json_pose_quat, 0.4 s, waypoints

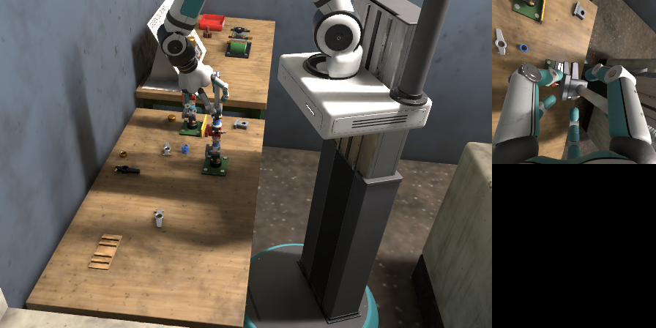R 339 -198 256, -45 -18 -87, -51 86 8, 69, tips 0 -42 146, 40 -13 147, 25 34 146, -25 34 146, -40 -13 147. Base. Camera 618 1004 937, -26 -76 -60, -96 28 6
{"arm": {"position": [0.339, -0.198, 0.256], "rotation": [0.251, 0.266, -0.931, 0.028], "gripper": 0.069, "thumb": [0.000, -0.042, 0.146], "index": [0.040, -0.013, 0.147], "middle": [0.025, 0.034, 0.146], "ring": [-0.025, 0.034, 0.146], "little": [-0.040, -0.013, 0.147]}, "base": [0.000, 0.000, 0.000]}

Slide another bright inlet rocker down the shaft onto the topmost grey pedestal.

{"arm": {"position": [0.388, -0.155, 0.270], "rotation": [0.211, 0.299, -0.930, 0.017], "gripper": 0.061, "thumb": [0.000, -0.038, 0.146], "index": [0.035, -0.011, 0.147], "middle": [0.022, 0.030, 0.146], "ring": [-0.022, 0.030, 0.146], "little": [-0.035, -0.011, 0.147]}}
